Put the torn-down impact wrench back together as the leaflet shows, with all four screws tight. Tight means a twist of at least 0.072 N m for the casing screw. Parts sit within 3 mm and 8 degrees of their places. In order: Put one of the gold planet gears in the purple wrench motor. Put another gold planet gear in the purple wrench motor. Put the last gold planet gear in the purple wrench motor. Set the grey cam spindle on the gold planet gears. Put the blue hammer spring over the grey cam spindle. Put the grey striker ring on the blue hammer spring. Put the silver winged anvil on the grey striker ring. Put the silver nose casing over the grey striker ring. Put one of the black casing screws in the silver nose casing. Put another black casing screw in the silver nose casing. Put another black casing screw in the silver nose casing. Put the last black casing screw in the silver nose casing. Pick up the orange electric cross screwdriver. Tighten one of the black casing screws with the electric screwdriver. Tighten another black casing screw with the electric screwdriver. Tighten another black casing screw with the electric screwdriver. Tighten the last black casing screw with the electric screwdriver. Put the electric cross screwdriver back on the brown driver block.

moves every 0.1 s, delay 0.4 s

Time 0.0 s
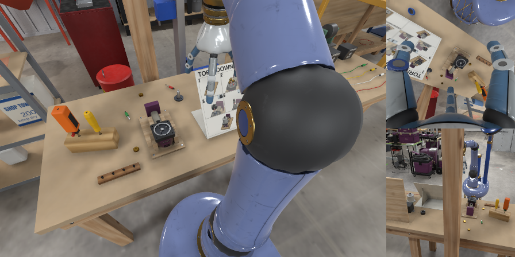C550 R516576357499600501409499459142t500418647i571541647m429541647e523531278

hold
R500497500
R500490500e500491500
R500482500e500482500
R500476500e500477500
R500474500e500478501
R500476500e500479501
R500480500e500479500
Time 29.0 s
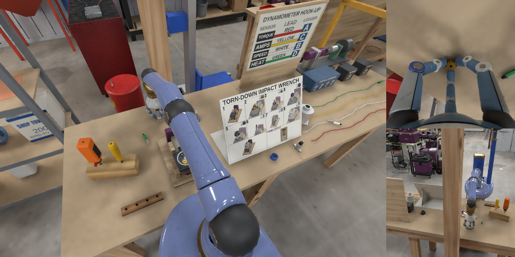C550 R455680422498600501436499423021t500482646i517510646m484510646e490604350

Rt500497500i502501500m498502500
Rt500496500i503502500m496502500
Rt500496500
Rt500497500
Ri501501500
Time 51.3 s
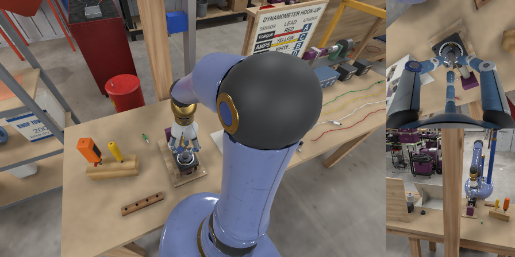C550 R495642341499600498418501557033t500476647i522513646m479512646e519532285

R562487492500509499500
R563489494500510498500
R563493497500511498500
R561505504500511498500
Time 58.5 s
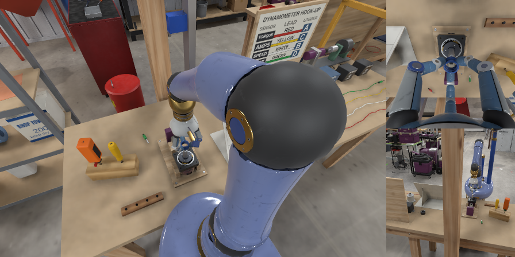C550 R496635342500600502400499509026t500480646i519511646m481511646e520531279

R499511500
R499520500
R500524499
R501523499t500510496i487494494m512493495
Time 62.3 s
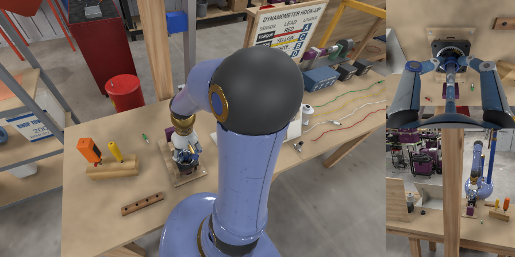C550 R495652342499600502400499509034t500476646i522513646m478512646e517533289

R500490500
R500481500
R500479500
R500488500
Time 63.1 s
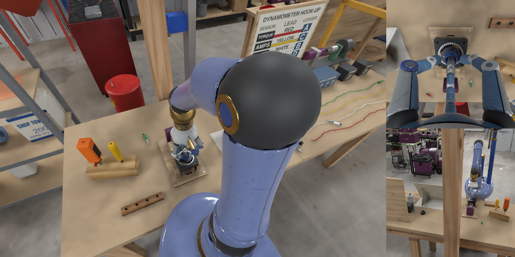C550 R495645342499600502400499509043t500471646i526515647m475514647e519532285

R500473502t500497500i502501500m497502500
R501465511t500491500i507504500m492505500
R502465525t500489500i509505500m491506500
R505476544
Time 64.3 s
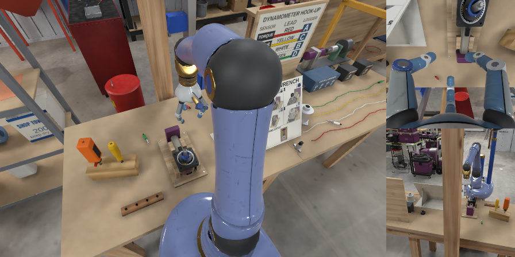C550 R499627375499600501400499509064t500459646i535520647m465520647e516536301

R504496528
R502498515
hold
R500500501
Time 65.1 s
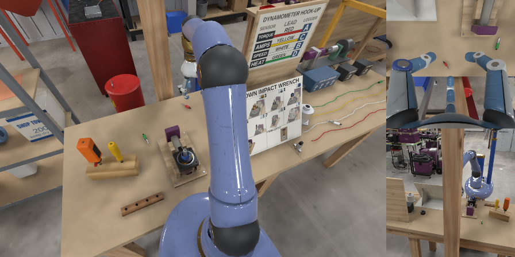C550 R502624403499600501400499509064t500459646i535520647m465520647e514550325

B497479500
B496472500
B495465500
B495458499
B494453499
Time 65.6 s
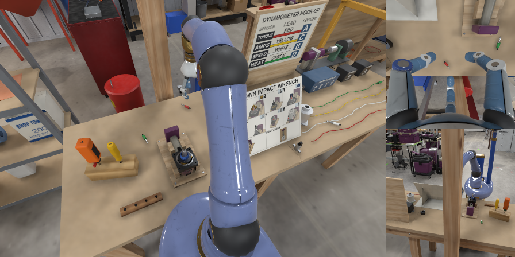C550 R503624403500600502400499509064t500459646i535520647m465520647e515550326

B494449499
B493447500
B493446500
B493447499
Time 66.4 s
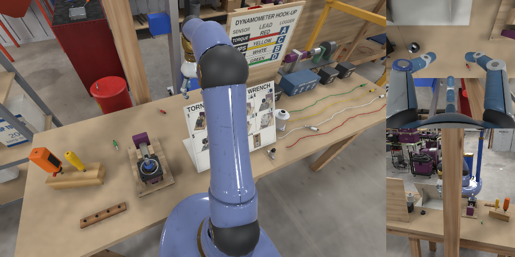C550 R502624403499600502400499509064t500459646i535520647m465520647e514550325

B496470500
B497478500
B499487500
hold
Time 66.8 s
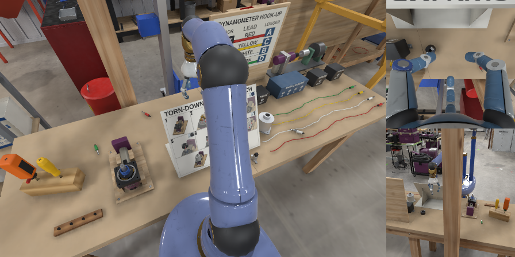C550 R502624403499600502400499509064t500459646i535520647m465520647e513550325

hold
hold
hold
hold
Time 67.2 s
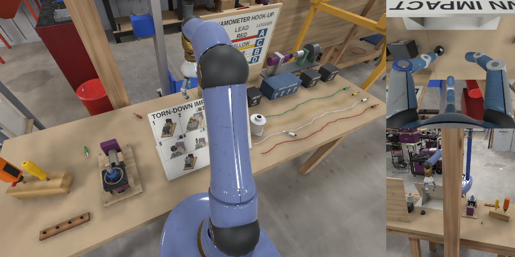C550 R502624403499600502400499509064t500459646i535520647m465520647e514550325

hold
R496507508
R492516516
R487527525
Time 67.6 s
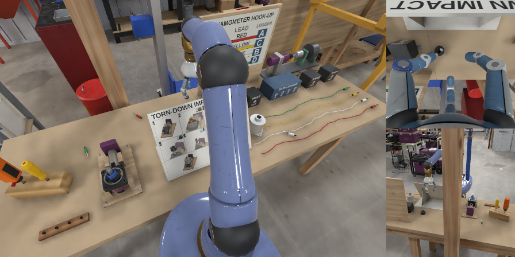C550 R502624403499600502400499509064t500459646i535520647m465520647e514550325

R486534529
R494540529
R504544526
R517547520
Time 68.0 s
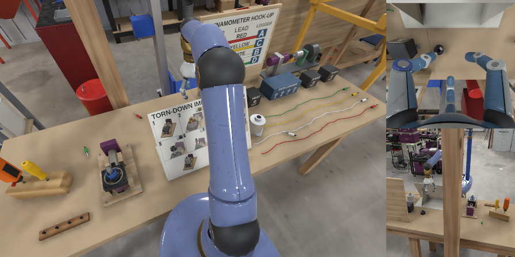C550 R501627406499600502400499509064t500459646i535520647m465520647e513553329

R526547513
R528544509
R524539508
R516530506
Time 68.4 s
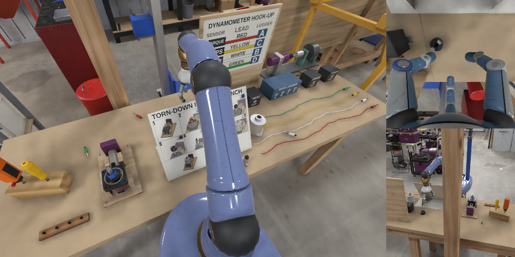C550 R498643418500600501400499509065t500459646i535520647m465520647e511567341

R509522504
R504511501
hold
R500500500
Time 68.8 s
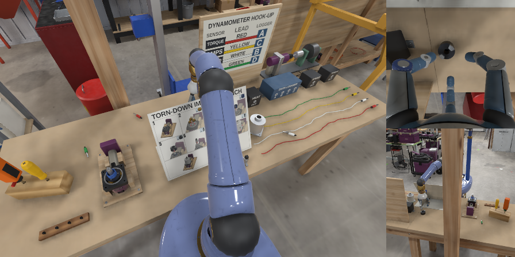C550 R508662423499600501400499509065t500459646i535520647m465520647e515576347

hold
R500501500
R500507499500501500500
R499513498500503500500
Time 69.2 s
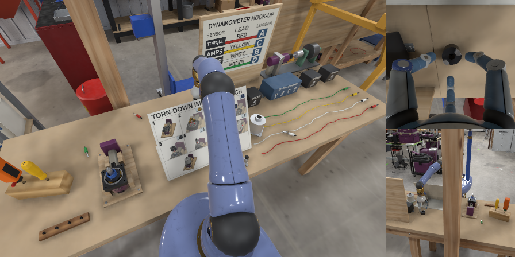C550 R511668424499600502400499509065t500459646i535520647m465520647e516579349

R499517498500504500500
R499517499500504500500
R500517499500504500500
R500516499500503500500
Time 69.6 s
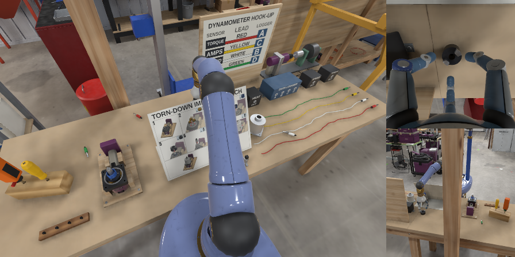C550 R511669424499600502400499510065t500459646i535520647m465520647e516579349

R500512499500502500500
R500506500t500502500i498498500m503499500
Rt500504500i496497500m505498500
Rt500505500m505497500
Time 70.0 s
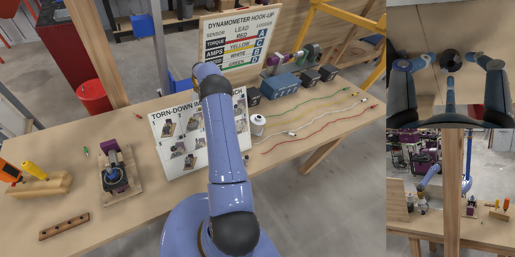C550 R510676423499600502401499515065t500459646i535520647m465520647e515582350

Rt500504500i495498500m504497500
Rt500504500i495498500m504497500
R500500500t500504500i496498500m504497500
Rt500504500i496497500m505497500
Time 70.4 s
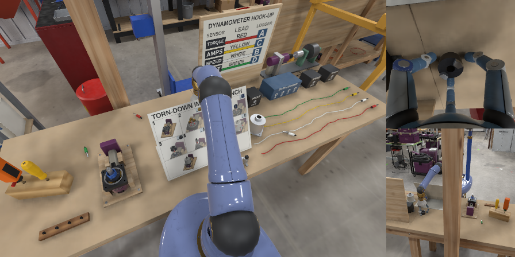C550 R510680423500600502401499517061t500461646i533519647m467519647e515583351

Rt500504500i496497500m505498500
Rt500504500i496497500m501500500
Rt500501500i498499499m502499499
Rt500508497i488493495m513493495
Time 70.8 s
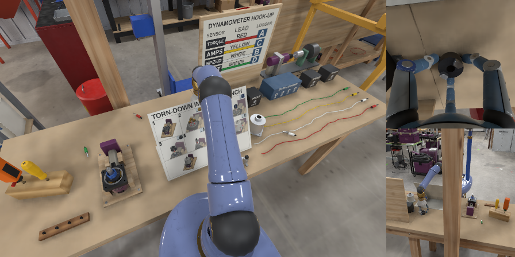C550 R510680423500600502401499517049t500466646i528516647m472516647e515583351

Rt500516494i478488490m523487489
Rt500521491i472484485m529484484
Rm528484485
R500498500
R500495500
R500490500
R500480500
R500473500
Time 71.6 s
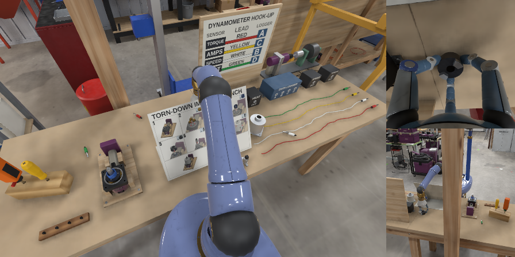C550 R510680423500600502401499517042t500471646i525514646m475514646e515583351

R500479500
R500490500
R500498500
hold
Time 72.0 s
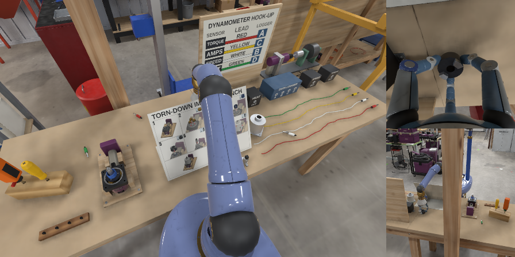C550 R510676423500600502401499517042t500471646i525514646m475514646e515581350

R498497499
R490489498500501500500
R479479496500503500500
R466467493500504500500
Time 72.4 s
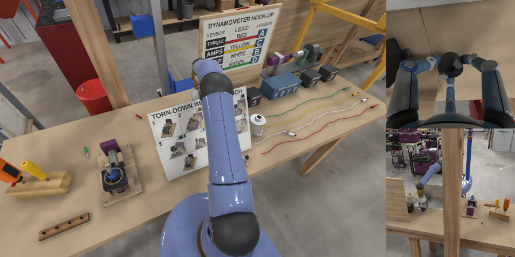C550 R510671423500600502401499517042t500471646i525514646m475514646e515579349

R456459489500506500500
R452454489500507500500
R451453489500508500500
R452454487499510500500
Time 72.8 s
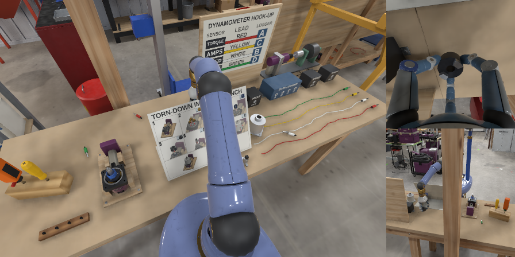C550 R506667422500600502402499519042t500471646i525514646m475514646e513577347

R452456481499511500500
R453470468500511500500
R453483456500511500500
R454493449499511500500
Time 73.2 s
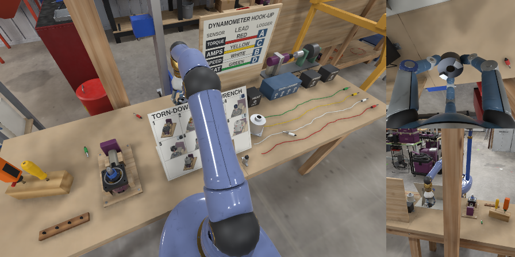C550 R487649418500600502404499529042t500471646i525514646m475514646e504571342

R455497447499512500500
R456500445499512500500
R457499444500512500500
R461499442499511500500i473486486m527485486
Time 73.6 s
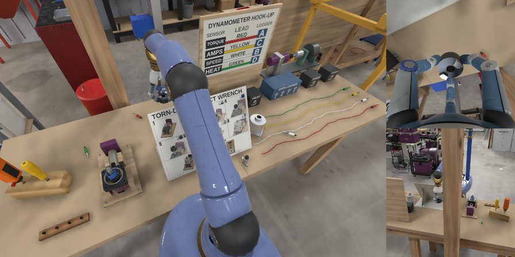C550 R466636405500600502410500544042t500471646i525514646m475514646e496563333

R467497440499511500500
R475496437499511500500
R481494434499510500500
R485494433499509500500
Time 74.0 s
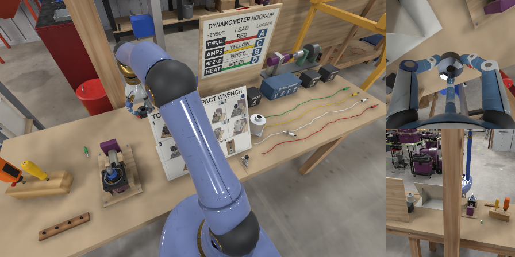C550 R447636382501600502419500559042t500471646i525514646m475514646e489553319

R486494435499509500500
R486494440499507500500
R488494446499505500500
R491496458499504500500
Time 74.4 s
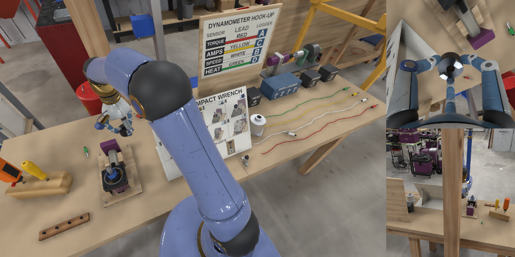C550 R435635355501600502430500571042t500471646i525514646m475514646e489545304

R493500470
R496506485500501500500
R499509495
R501506500
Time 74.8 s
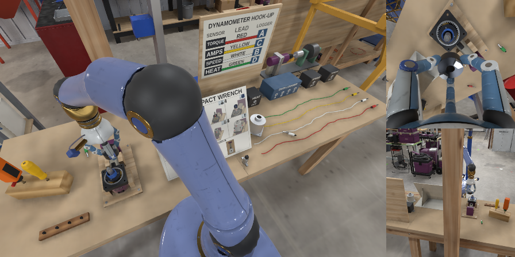C550 R429633329501600501437500578042t500471646i525514646m475514646e492540292

R500502500499500500500
R500499500
hold
hold
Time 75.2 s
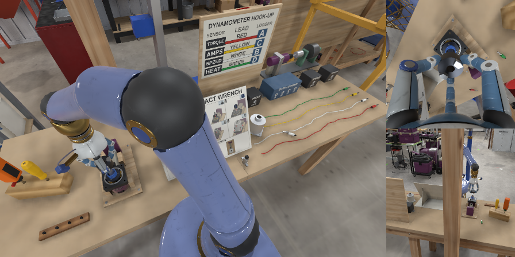C550 R427635321501600501440500580042t500471646i525514646m475514646e492539289

hold
hold
hold
hold
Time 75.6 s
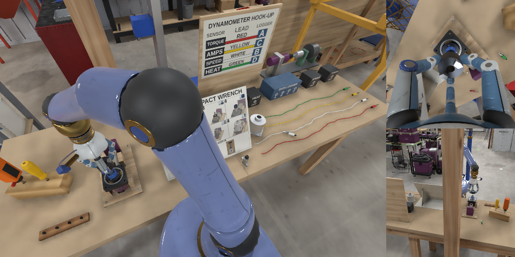C550 R427636321501600501440500580042t500471646i525514646m475514646e491539290

R501499501
R501500501500499500500
R501501500500498500500
R501503500
R501504500e497501497
R501505500
R500504499
R500504500
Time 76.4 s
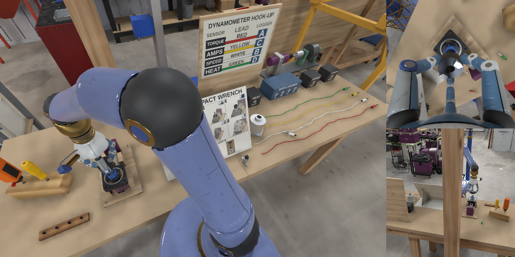C550 R427637321501600501438500579042t500471646i525514646m475514646e491539290

R500504500
R500504500
R500504500
R500504500
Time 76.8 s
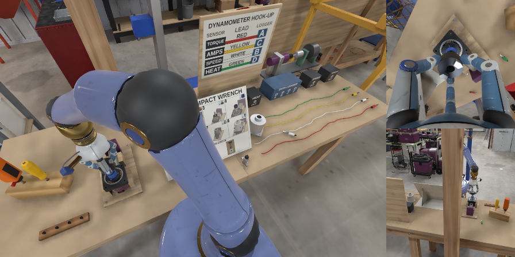C550 R427639321501600501438500579042t500471646i525514646m475514646e490540289

R501505500t500519492i476486486m525486486
R501505500
R501504500i475486486m525486486
R501504500
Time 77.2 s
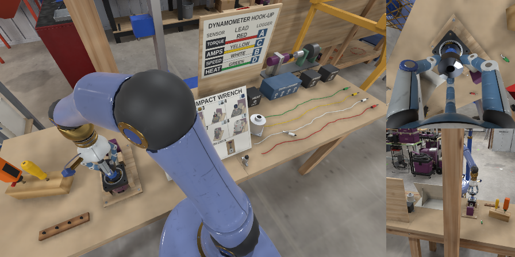C550 R427641321501600501438500579036t500473645i523513645m477513645e489540290

R501505500
R501505500
R501505500
R501504500
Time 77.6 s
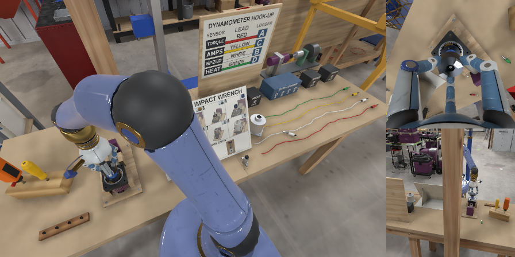C550 R427643321501600501438500579036t500473645i522513645m478512645e488541290

hold
R501499500
hold
hold
